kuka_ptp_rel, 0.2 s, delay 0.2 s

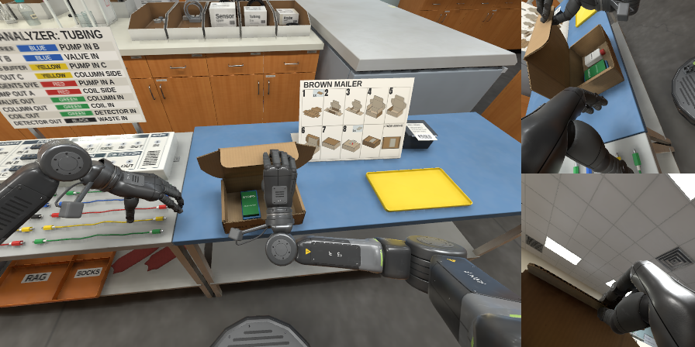R joints 43 27 -85 109 -78 -83 101, 485 -42 1020, 99 4 -10, 10 -5 99, 0, tips 15 37 124, 21 49 125, 4 51 123, -12 51 120, -27 56 108. L joints 39 60 -35 112 89 -79 -37, 391 253 923, -3 9 -100, -27 96 9, 96, tips 18 11 123, 21 -106 124, 5 -107 126, -12 -108 122, -29 -105 102. Torso joints 307. Base. Head -3 46. Camera 86 -3 1397, 67 -4 -74, -5 -100 0

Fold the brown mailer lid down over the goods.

R: PTP_REL {A1 0.08, A2 0.08, A3 0.18, A4 0.64, A5 0.21, A6 0.05, A7 -0.59}
R: SET_thumb({thumb_x -0.1, thumb_y -1.4, thumb_z 0.2})
R: SET_index({index_x 0.2, index_y 1.4, index_z 0.2})
R: SET_middle({middle_x 0.0, middle_y 1.7, middle_z 0.1})
R: SET_ring({ring_x -0.1, ring_y 1.7, ring_z 0.2})
R: SET_little({little_x 0.0, little_y 1.0, little_z 0.0})
L: PTP_REL {A1 -0.80, A2 0.78, A3 1.42, A4 0.51, A5 0.24, A6 2.31, A7 4.19}
L: SET_thumb({thumb_x -0.2, thumb_y -2.5, thumb_z 0.8})
L: SET_middle({middle_x -0.6, middle_y 0.4, middle_z 0.0})
L: SET_ring({ring_x 0.0, ring_y 1.7, ring_z 0.1})
L: SET_little({little_x 0.6, little_y 1.0, little_z 1.1})
